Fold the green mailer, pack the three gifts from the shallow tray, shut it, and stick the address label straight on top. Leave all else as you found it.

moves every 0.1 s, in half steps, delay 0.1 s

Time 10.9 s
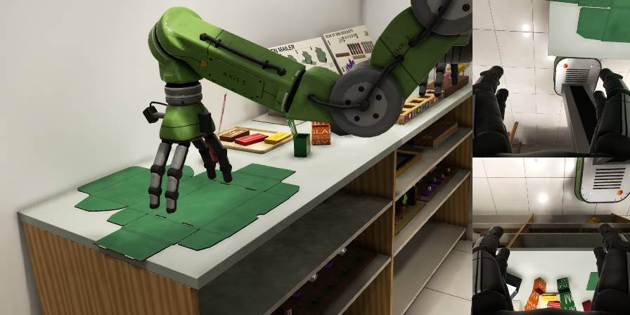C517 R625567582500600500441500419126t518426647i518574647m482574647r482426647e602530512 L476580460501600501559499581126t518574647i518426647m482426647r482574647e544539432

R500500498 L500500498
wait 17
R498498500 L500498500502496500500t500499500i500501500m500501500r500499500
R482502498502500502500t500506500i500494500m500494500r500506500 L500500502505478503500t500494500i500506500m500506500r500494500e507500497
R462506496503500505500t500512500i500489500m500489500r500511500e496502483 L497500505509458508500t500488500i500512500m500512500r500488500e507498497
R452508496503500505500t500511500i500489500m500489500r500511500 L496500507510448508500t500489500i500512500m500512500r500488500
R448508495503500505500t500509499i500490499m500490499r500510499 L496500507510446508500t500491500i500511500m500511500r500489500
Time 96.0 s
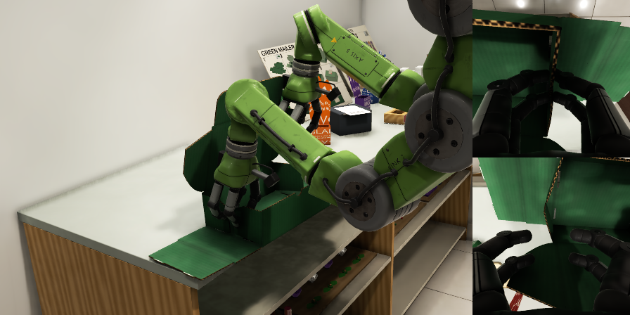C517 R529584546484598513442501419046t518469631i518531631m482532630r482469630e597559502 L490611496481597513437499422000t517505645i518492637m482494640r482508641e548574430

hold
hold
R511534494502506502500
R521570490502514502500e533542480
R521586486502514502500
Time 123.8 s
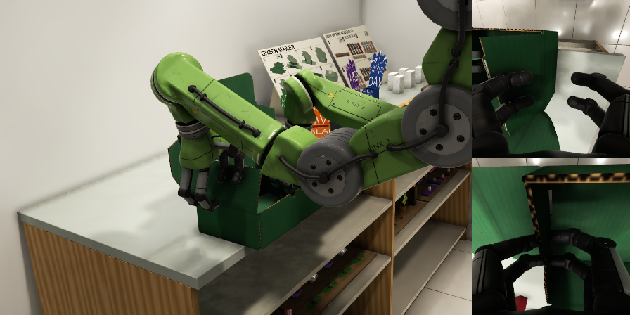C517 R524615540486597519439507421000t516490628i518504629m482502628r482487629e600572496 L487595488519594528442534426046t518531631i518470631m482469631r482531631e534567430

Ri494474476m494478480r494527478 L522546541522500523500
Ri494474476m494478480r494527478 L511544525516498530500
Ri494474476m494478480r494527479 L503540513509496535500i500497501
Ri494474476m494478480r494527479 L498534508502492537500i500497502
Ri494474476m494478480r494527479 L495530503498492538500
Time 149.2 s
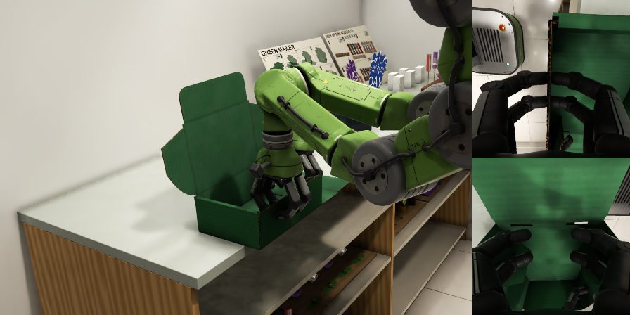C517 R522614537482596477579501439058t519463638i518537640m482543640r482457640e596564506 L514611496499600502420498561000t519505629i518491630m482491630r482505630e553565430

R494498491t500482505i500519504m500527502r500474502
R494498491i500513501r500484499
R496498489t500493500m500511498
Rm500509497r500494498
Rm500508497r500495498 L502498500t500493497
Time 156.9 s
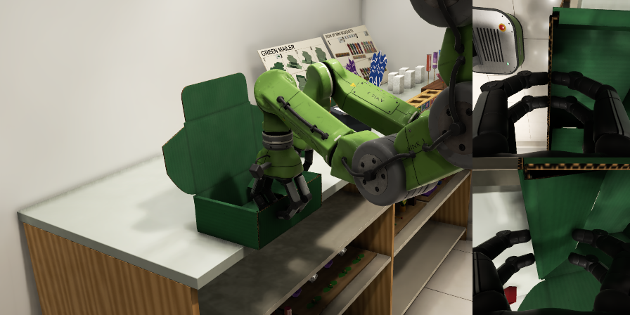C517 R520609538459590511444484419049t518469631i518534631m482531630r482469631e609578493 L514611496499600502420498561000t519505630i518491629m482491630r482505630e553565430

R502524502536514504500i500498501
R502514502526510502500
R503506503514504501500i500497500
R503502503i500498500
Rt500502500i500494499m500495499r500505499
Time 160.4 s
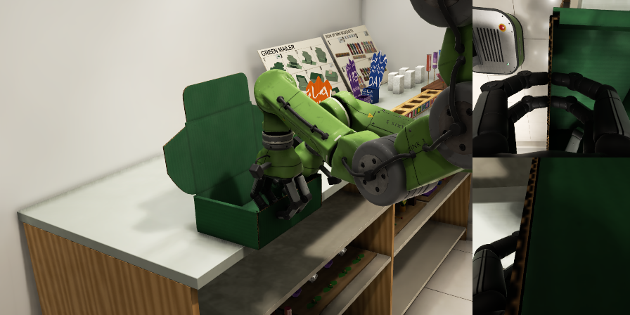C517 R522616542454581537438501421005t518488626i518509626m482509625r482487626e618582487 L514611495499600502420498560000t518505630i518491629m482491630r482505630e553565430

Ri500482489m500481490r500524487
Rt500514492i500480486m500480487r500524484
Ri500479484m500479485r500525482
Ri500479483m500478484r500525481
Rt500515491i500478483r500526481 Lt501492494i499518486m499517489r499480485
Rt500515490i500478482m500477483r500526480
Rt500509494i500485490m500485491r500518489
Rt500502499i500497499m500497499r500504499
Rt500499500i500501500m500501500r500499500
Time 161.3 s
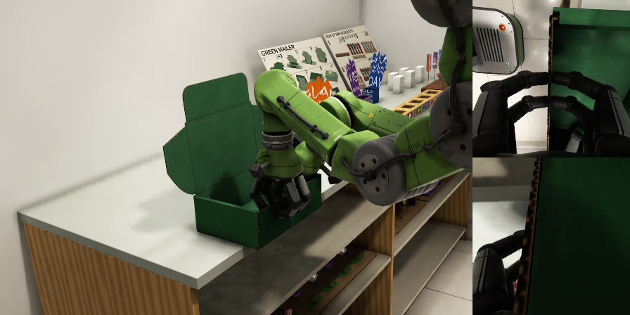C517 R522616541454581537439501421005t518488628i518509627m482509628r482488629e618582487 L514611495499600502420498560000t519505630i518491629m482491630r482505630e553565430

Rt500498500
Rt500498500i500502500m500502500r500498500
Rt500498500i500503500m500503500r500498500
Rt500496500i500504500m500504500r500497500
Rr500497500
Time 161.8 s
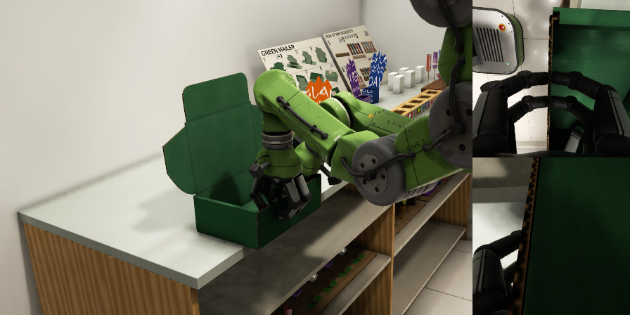C517 R521617541454581536439501421012t518484628i518513628m482513628r482485629e618582487 L514611495499600502420498560000t519505630i518491629m482491630r482505630e553565430

Rt500498500
Ri500502501m500502501
Rt500500501i500503502m500503502r500499501
Rt500499502m500503502
R502494498498500498500i500503502m500503502r500499501
R502482498494500491500
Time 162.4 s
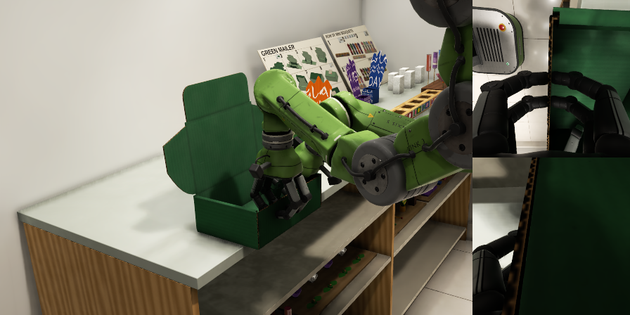C517 R522616541455582536439501421020t518482630i518517630m482517630r482482630e618582487 L514611496499600502420498560000t519505630i518491629m482491630r482505630e553565430

R502468498489502483500
R502458498482502478500
R504454499479500473500
R505452497478500471500
R503454497476500468500
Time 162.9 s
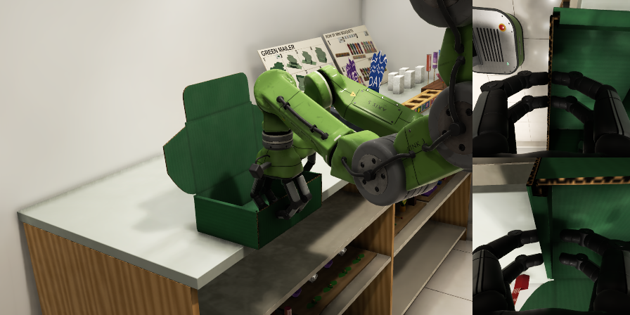C517 R523607540472593523439501421021t518481630i518518630m482518630r482482630e605576494 L514611496499600502421498561000t519505630i518491629m482491630r482505630e553565430

R499462496474500468500
R497466497474500468500
R497470497476500468500
R499474496479500473500
R501486496
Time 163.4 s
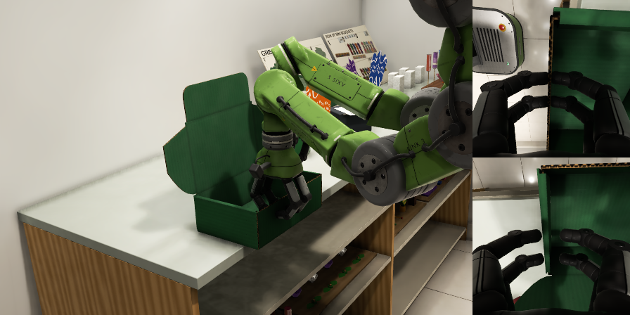C517 R523599539498600502439500421021t518481630i518518630m482518630r482482630e588563504 L514611496499600502421498561000t519505630i518491629m482491630r482505630e553565430

hold
R502498498500500498500
hold
R500498498500500500500
Rt500505500i500496500m500496500r500504500
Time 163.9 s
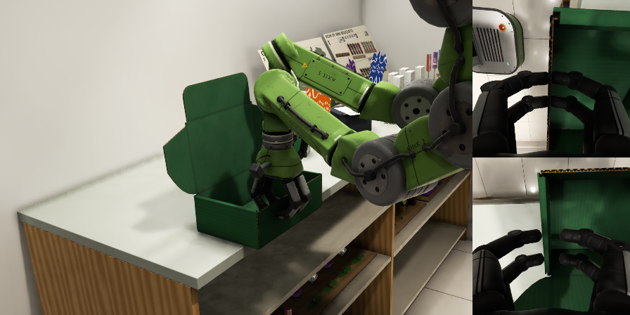C517 R523599539500600500439501421021t518481630i518518630m482518630r482482630e587561504 L514611496499600502421498561000t519505630i518491629m482491630r482505630e553565430

Rt500506500i500495500m500495500
Rm500495500r500504500
Rt500503500i500495500m500495500r500504500
Rt500502500i500495500m500495500r500504500
Rt500503500i500495500m500495500r500504500 Lt499492495i500519485r500480484
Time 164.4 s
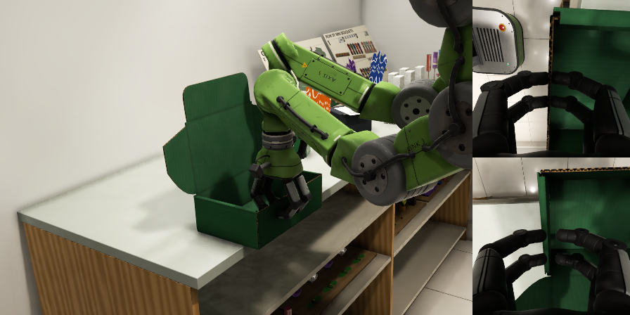C517 R523599539500600500439500421008t519488630i518512630m482511631r482488630e587561504 L514611496499600502421498561000t519505630i518491629m482491630r482505630e553565430

Rt500503500i500495500m500495500r500504500
Rt500504500i500495500m500495500r500504500
Rt500504500i500495500m500495500r500504500
Rt500504500m500497500r500504500
Rt500500499i500498499m500498499r500501500
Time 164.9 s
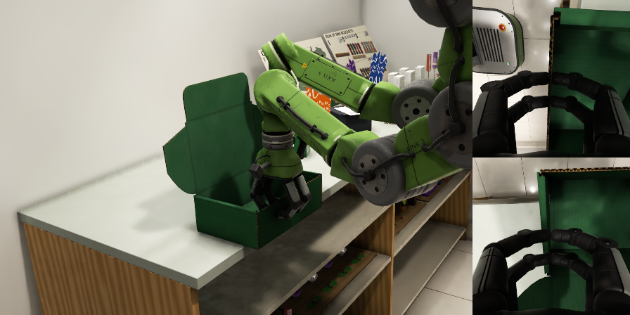C517 R523599539500600500439500421000t519493631i518506631m482506631r482492631e587561504 L514611496499600502420498561000t518505630i518491629m482491630r482505630e553565430

Rt500506496i500489493m500489493r500511494
Rt500513490i500479484m500479484r500520485
Rt500519485i500472476m500472475r500528476
R502502498t500519485i500473476m500472475r500528476
R502510500
R502518500
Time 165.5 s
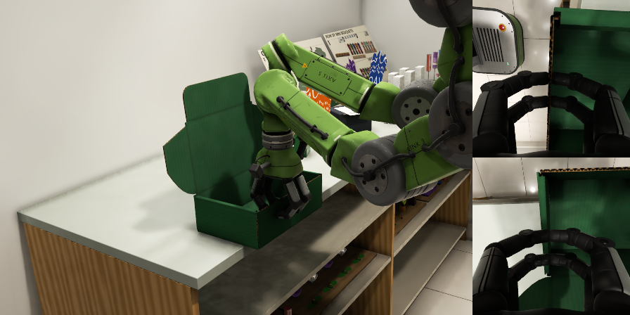C517 R523600539500600500439500421000t519494629i518504629m482504630r482494629e587562504 L514611496499600502420498561000t518505630i518491629m482491630r482505630e553565430

R502522498
R502524498
R502522498
R505528497
hold
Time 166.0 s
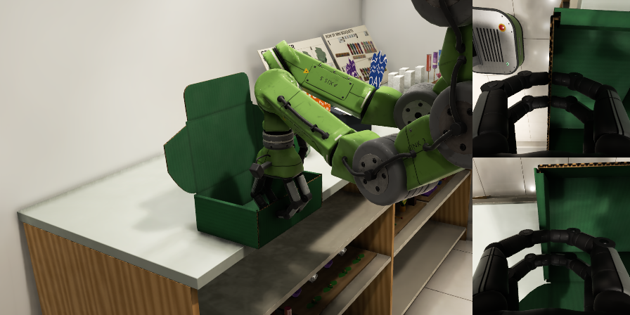C517 R523603539499600501439501421000t519494629i518504629m482504629r482494629e587563504 L514611496498600502421497561000t518506630i518491629m482491630r482506630e553565430

R504516499
R504496499
R504472499
R504448501
R504444499
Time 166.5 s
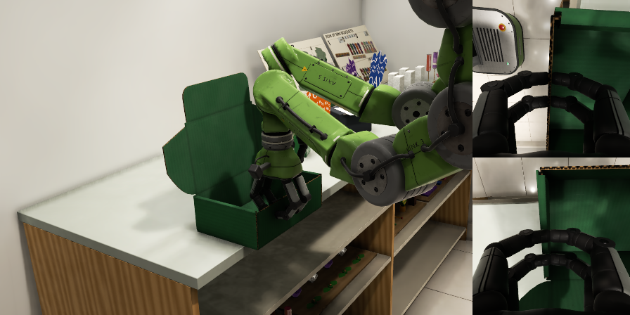C517 R523598539500600501439500421000t519494629i518504629m482504630r482494629e587561504 L514612496499600502421498561000t518506630i518491629m482491630r482505630e553565430

R505466497e498472502 Le500500502
hold
hold
hold
hold
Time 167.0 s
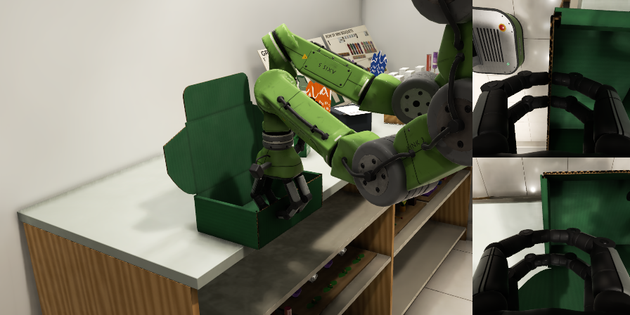C517 R523594539500600500439500421000t519494629i518504629m482504630r482494629e587557505 L514611495499600502421498561000t518506630i518491629m482491630r482505630e553565430

hold
R504498499
hold
Lt501492495i499518485m499516490r499479484
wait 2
R533480507507494508500 L489500524
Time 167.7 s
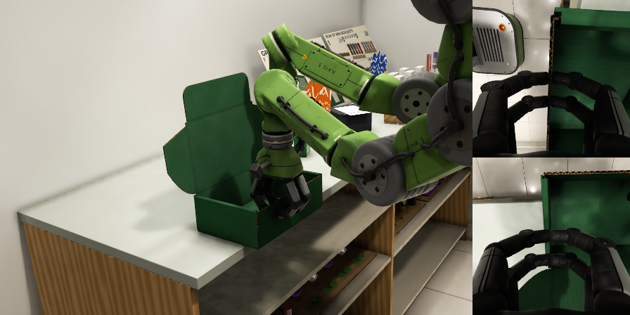C517 R523594539500600500439500421000t519494629i518504629m482504630r482494629e587557505 L514611496499600502421498561000t519506630i518491629m482491630r482505630e553565430

R565460514513488515500 L475500550
R579454523515486517500 L470498563
R578458529512486513500 L473498562
R576462535509486506500 L475498558
R576464537506486501500 L475500558
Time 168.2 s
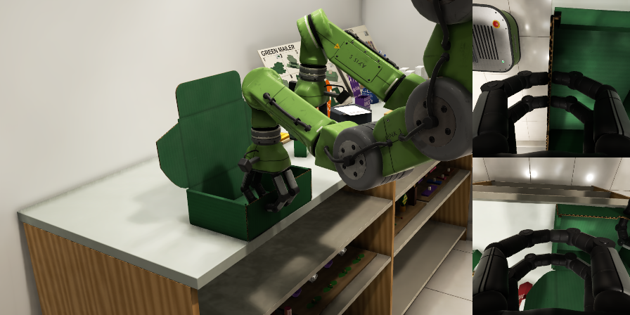C517 R539585545488599510447502415000t519494629i518504629m482504630r482494629e603560501 L508612509499600502421498561000t519506631i518491629m482491630r482505630e546561443

R578464539506486501500 L474500556
R578464539506486501500 L474498556
R577466541506486501500 L472498553
R571470540504488501500 L473496549
R546482524 L483496531
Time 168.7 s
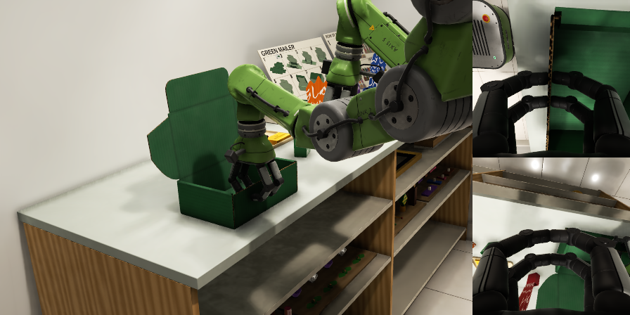C517 R558576555484598513458505409000t519494629i518504629m482504630r482494629e614556500 L501612523499600501421499561000t519506631i518491629m482491630r482505630e539553457

R517492508 L494496511
hold
hold
hold
hold
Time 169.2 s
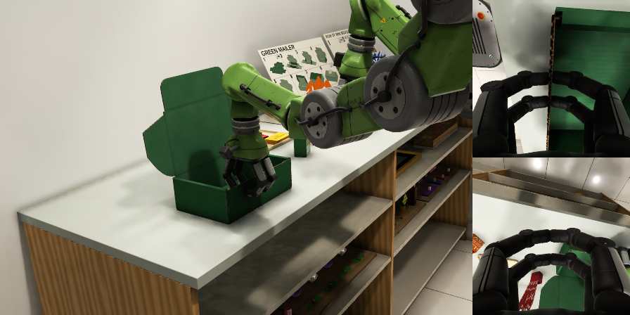C517 R562574557484598513460505409000t519494629i518504629m482504630r482494629e615555500 L499611526499600502421498561000t519506631i518491629m482491630r482505630e538552458

hold
R500500498 L501500496
hold
hold
R501498496 L500498498
hold
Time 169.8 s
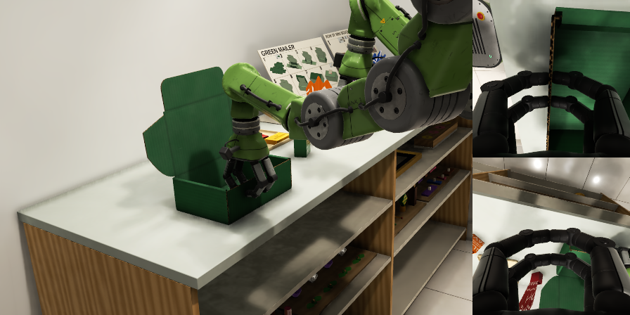C517 R562574557484598513460505409000t519494629i518504629m482504630r482494629e615555500 L499612526499600502421498561000t519506631i518491629m482491630r482505630e538552458

R520494510500496498500 Lt500496497i500510493m500509495r500489492
R552486536499490496500e517466508 Lt500501500i500501500m500501500r500499500e497500503
R578478556497486495500 Li500499500m500499500r500501500
R588474566497484493500 Lt500502500i500498500m500498500r500502500
R588474568501486494500 Lt500502500i500498500m500498500r500502500
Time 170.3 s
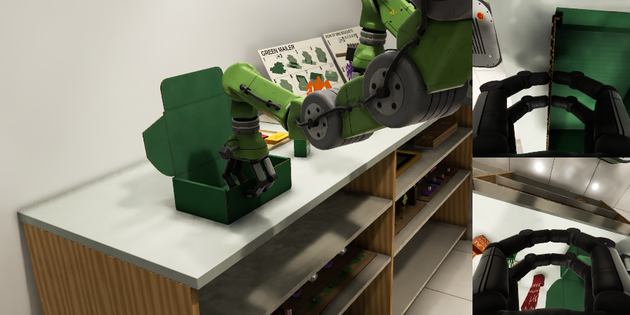C517 R576571567486599510468505405000t519494629i518504629m482504630r482494629e618547503 L499612526499600502421498561002t519508631i518490629m482489630r482507631e538552458

R586474565509486496500 L500496498t500503500i500497500m500497500r500503500
R585474563513486497500 L498470498t500509500i500491501m500492500r500510500
R583474563511486494500 L498426498t499514499i500486501m500487500r500515500
R583472563509486494500 L496398491502500502500t499517500i500482501m500483500r500518500
R583472561508486491500 L490396481502500502500t500515501i500485502m500485501r500516500
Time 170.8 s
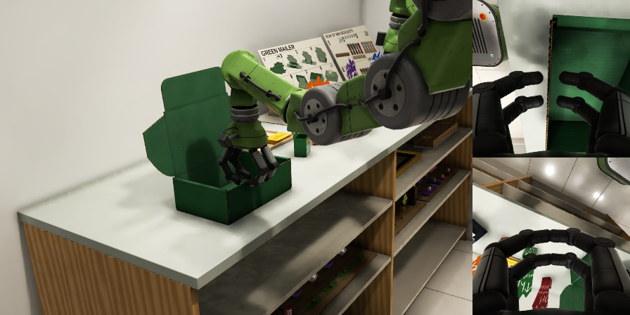C517 R598565585488598515481512403000t519494629i518504629m482504630r482494629e623541510 L499599526498600503421497561030t518522631i518477630m482477630r482521631e538549458

R579476554506486489500 L476414458505500507500t500509501i500492500m500492500
R564482544504488491500 L460438428508500512500m500497500
R555486540494492491500 L451458404511502515500
R551486540480492488500 L446464397511502517500t500500499
R551482540478492489500 L448466399511500517500
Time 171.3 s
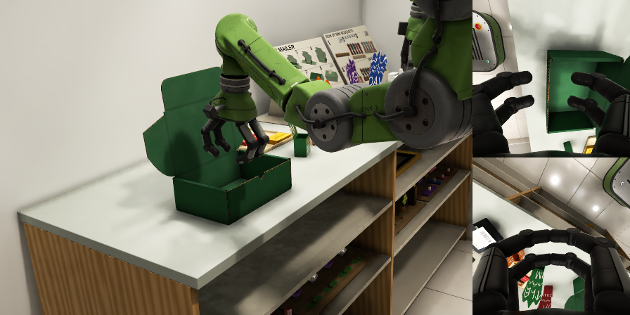C517 R615561598495599509493508401000t519494629i518504629m482504630r482494629e626530522 L489583508487598512422483561047t518532631i518469630m482469631r482531631e539551444

R551482540485492493500 L449466403511500517500
R549484539493492494500 L449466403511500517500
R549484537497490495500 L448470401511500517500
R539486529499492496500 L460478420509500514500
R520492512 L479490457
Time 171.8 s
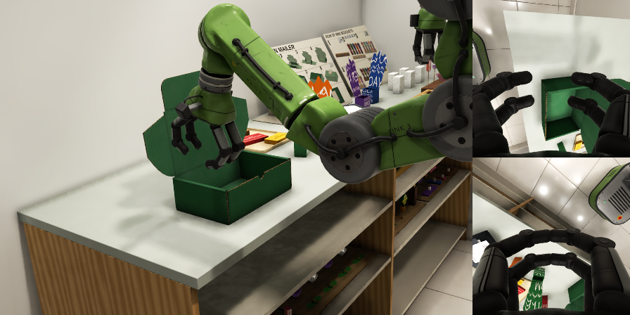C517 R628557608499600499501499400000t519494629i518504629m482504630r482494629e630519534 L476575486473594522426465558047t518531631i518469630m482469631r482531631e542557428

R504496501502500498500
L498500498
hold
hold
hold
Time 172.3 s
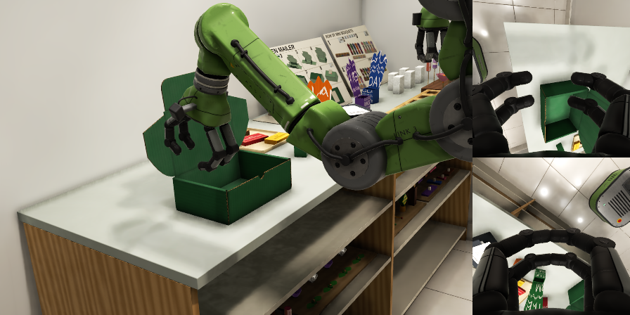C517 R628557608500600500501500400000t519494629i518504629m482504630r482494629e630519534 L475575484473594522426465558047t518531631i518469630m482469631r482531631e542557428

R499496496 L501500496
hold
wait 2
Rt500512492i500479485m500479484r500521485
Rt500501506i500491503m500491503r500509503 L501500496
Rt500473520i500527521m500527521r500474521
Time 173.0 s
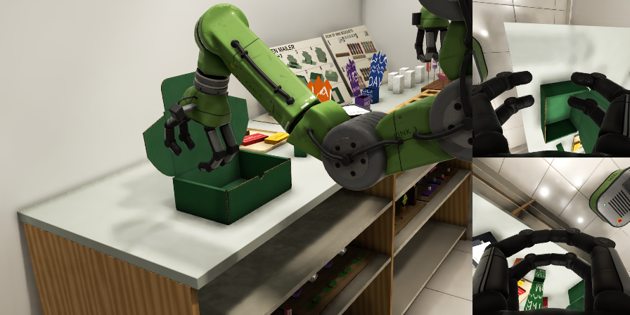C517 R628557608500600500501500400000t519493632i518503631m482504632r482494631e630519534 L475575484473594522426465558047t518531631i518469630m482469631r482531631e542557428

Rt500451520i500554520m500554520r500447520
Rt500443510i500561510m500560510r500441510
Rt500459498i500547498m500541499r500456498
Rt500478495i500526494m500525494r500476494
Rt500490497
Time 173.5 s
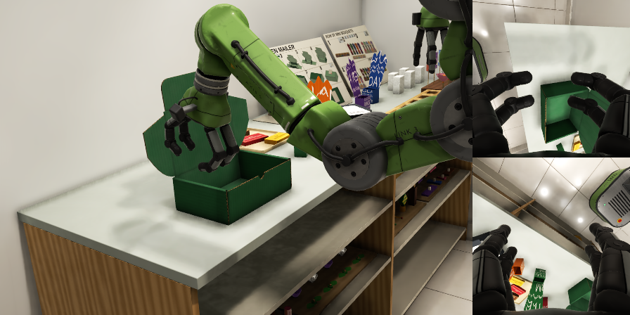C517 R628557608500600500501500400124t519429648i518570648m482566649r482431648e630519534 L475575484473594522426465558047t518531631i518469630m482469631r482531631e542557428

hold
hold
hold
B500498503
Rt500501500 B500492508
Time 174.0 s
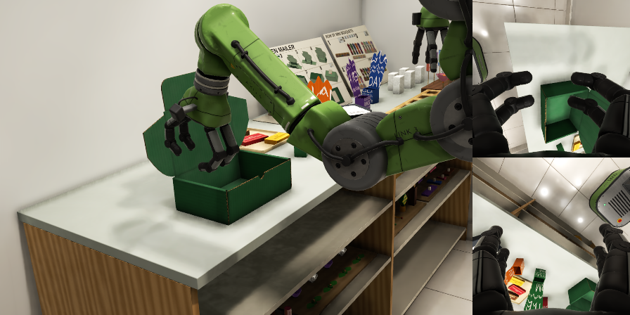C517 R627557608500600500501500400126t519425647i518574646m482574647r482426646e630519534 L475575484472594522426465557047t518531631i518469630m482469631r482531631e542557428

B500485516
B501478523
B502471531
B502465537
B502459544
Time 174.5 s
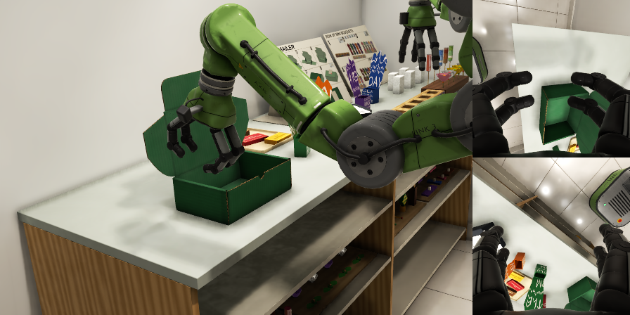C517 R618557618500600500510500400126t519426647i518574646m482574647r482426646e627519545 L478575481471594520421465550047t518531631i518469630m482469631r482531631e550557431

B503454549
B504449554
B504446558
B504442562
B505439566
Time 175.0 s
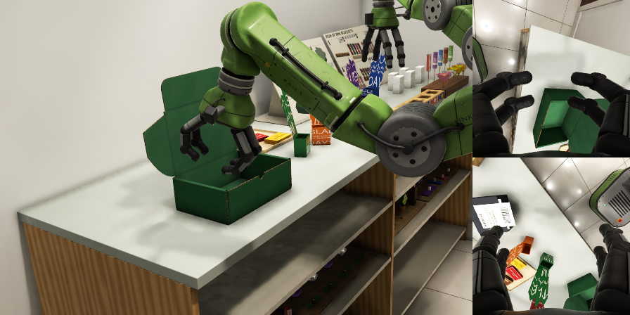C517 R596557638500600500529500404126t519426647i518574646m482574647r482426646e619519568 L485575475467594513413465534047t518531631i518469630m482469631r482531631e566557441

B505437568
B505436569
B506435570
B506435570
B506437568
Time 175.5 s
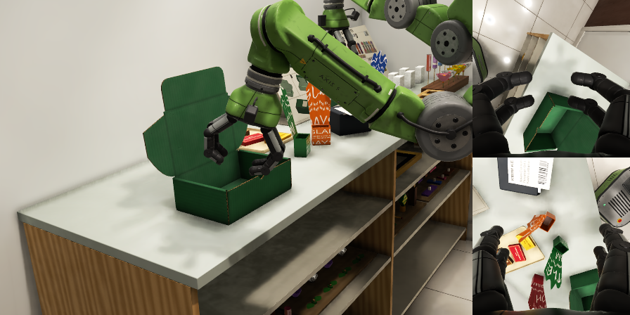C517 R563557655500600500552500415126t519426647i518574646m482574647r482426646e602519593 L496575470465594505407465511047t518531631i518469630m482469631r482531631e582557457

B505438566
B505441563
B504444560
B504448556
B503452552
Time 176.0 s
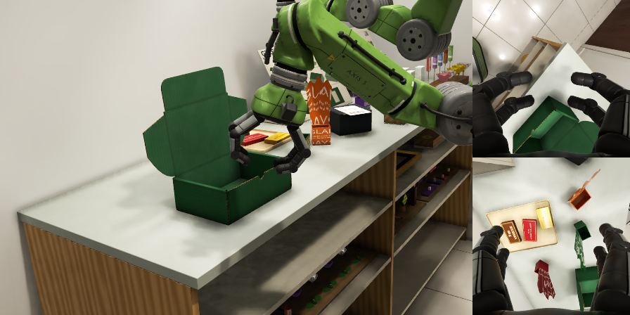C517 R530557664500600500570500429126t519426647i518574646m482574647r482426646e583519612 L506575468465594497407465490047t518531631i518469630m482469631r482531631e594557474

B503457546
B502463540
B502469533
B501475527
B500482519
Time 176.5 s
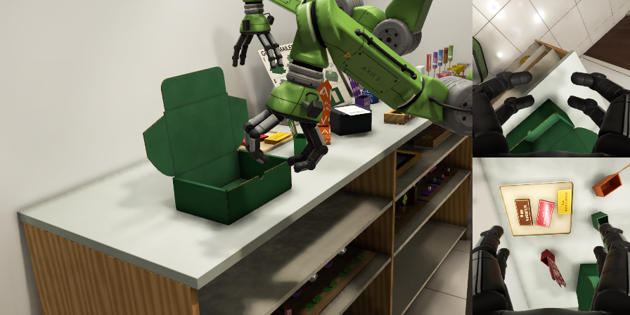C517 R509557665500600500579500439126t519426647i518574646m482574647r482426646e569519621 L513575468466594492409465477047t518531631i518469630m482469631r482531631e599557486

B500489512
hold
hold
hold
hold
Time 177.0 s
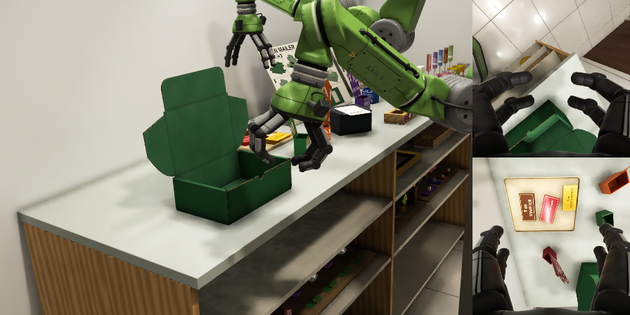C517 R506557664500600500580500441126t519426647i518574646m482574647r482426646e567519622 L514575468466594491410465475047t518531631i518469630m482469631r482531631e599557488

hold
R499504504t500501500i500499500m500499500r500501500
R488530516502500502500t500506500i500493500m500494500r500507500
R477560530503502505500t500512500i500488500m500488500r500512500
R470580536503502505500t500511500i500488500m500489500r500512500
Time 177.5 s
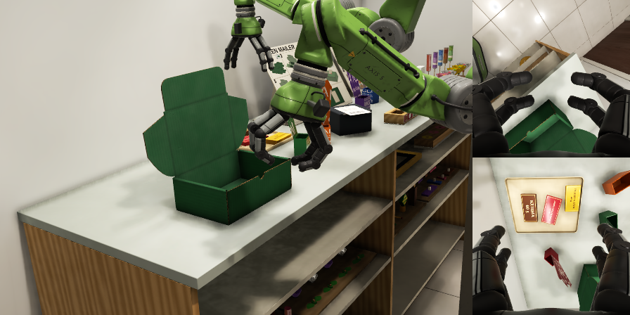C517 R504563668499600500580501440118t519433647i518567647m482567647r482433647e564524624 L514575468466594491410465476047t518531631i518469630m482469631r482531631e599557488

R465582540505502505500t500509500i500488500m500489500r500512500
R465580540505502507500t500506500i500488500m500489500r500512500
R467580538505502507500t500505500i500488500m500489500r500512500
R472578535507502508500t500505500i500488500m500489500r500512500
R476580534507500508500t500507499i500489500m500489500r500511500
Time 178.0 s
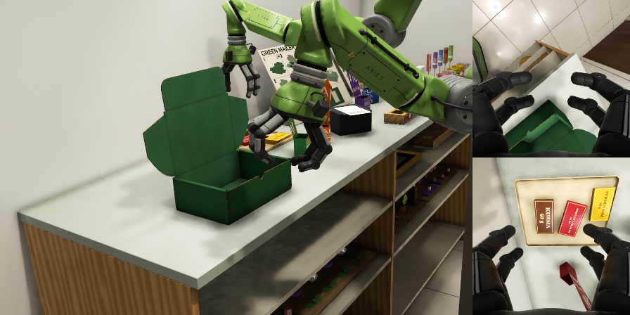C517 R494584678496600503579505439088t519444647i518549647m482550647r482451647e559535630 L514575468466594491410465476047t518531631i518469630m482469631r482531631e599557488

R482586525t500508499i500495500m500496500r500505500
R491584514503500505500t500509500i500496500m500496500r500504500
R499554506t500509500m500497500
R502520500t500505501i500486499m500486499r500514499
Rt500498500i500499500m500499500r500501500
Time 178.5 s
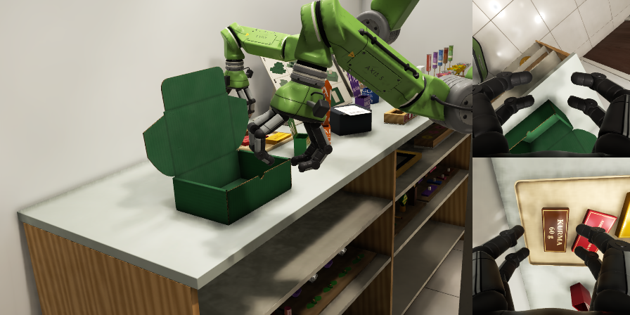C517 R492601683494600505579508439066t519457647i518539647m482540647r482461646e558541632 L514575468466594491410465476047t518531631i518469630m482469631r482531631e599557488

Rt500502500m500501500
R502498498500504500500t500501499i500507500m500506500r500493500
R501502496498526500500t500496500i500510500m500509500r500490500
R499502494498548502500t500489500i500514500m500513500r500486500
R498502491498560502500t500484500i500517500m500517500r500483500
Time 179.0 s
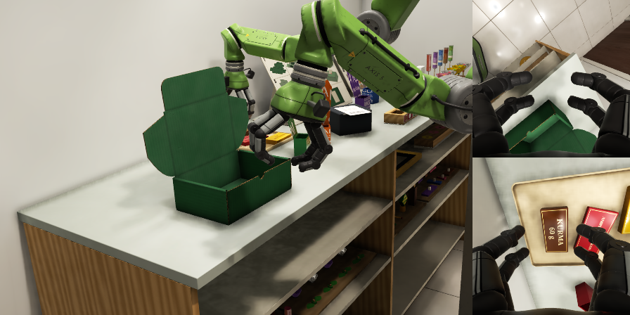C517 R491601682494600505567508426079t519452647i518547647m482547647r482453647e557542631 L514575468466594491410465476047t518531631i518469630m482469631r482531631e599557488

R500502492496562499500t500482500i500518500m500518500r500482500
R500500492496564499500t500485500i500517500m500517500r500483500
R501502494496562499500t500489500
R501502494496562499500t500494500
R501502494496562499500
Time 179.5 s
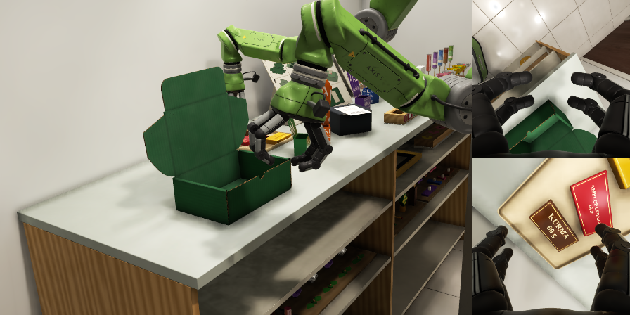C517 R491602681497600504517505402123t519430647i518570647m482569647r482430647e555542632 L514575468466594491410465476047t518531631i518469630m482469631r482531631e599557488

R501502494496562499500t499500500
R499502494498562502500t500501500
R500502492496562501500
R500502492496562499500
R501500494496562499500
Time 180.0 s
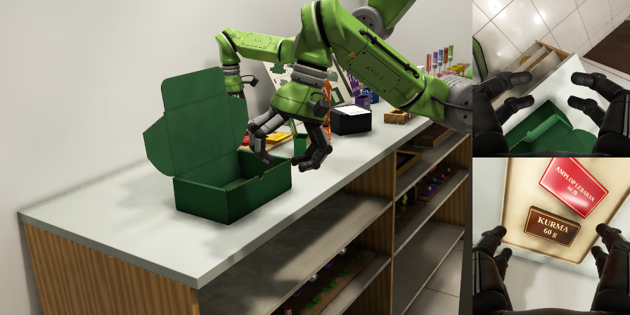C517 R491604679499600502462501408124t519430647i518570647m482570647r482430647e554542632 L514575468466594491410465476047t518531631i518469630m482469631r482531631e599557488

R502502492496558499500
R501498496498538502500
R503498497
hold
hold
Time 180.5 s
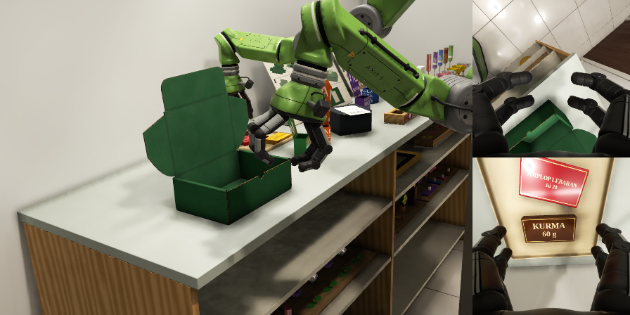C517 R491604678500600500437500422124t519430647i518570647m482570647r482430647e554542632 L514575468466594491410465476047t518531631i518469630m482469631r482531631e599557488

hold
R502502498
R501530496
R499558496
R501564494
R503546497
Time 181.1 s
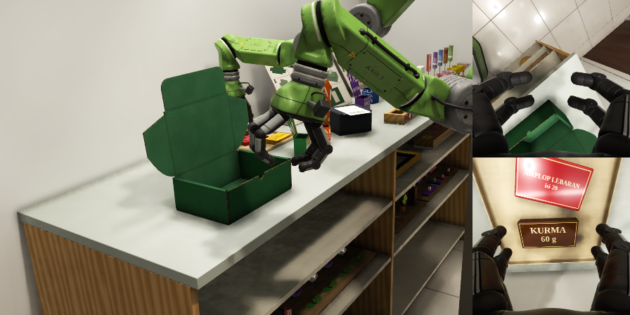C517 R491612678500600500438500422123t519430647i518570647m482570647r482430647e553543633 L514575468466594491410465476047t518531631i518469630m482469631r482531631e599557488

R503524497
hold
R502498498
hold
Rt500502500i500498500m500498500r500503500
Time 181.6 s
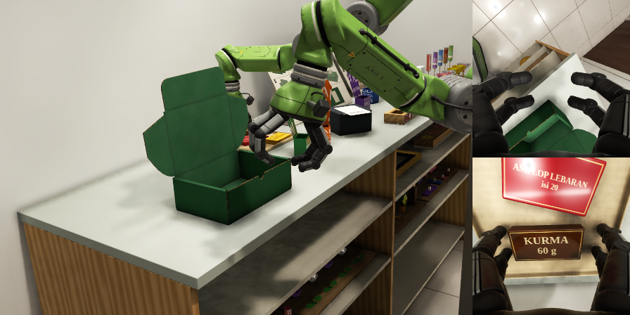C517 R491617677500600500438500422123t519430647i518570647m482570647r482430647e553543632 L514575468466594491410465476047t518531631i518469630m482469631r482531631e599557488

Rt500505500i500495500m500496500r500505500
hold
Rt500504500i500496500m500497500r500504500
Ri500496500m500497500r500504500
Rt500502500i500496500m500497500r500504500
Rt500502500i500496500m500497500r500504500
Rt500503500i500496500m500497500r500505500
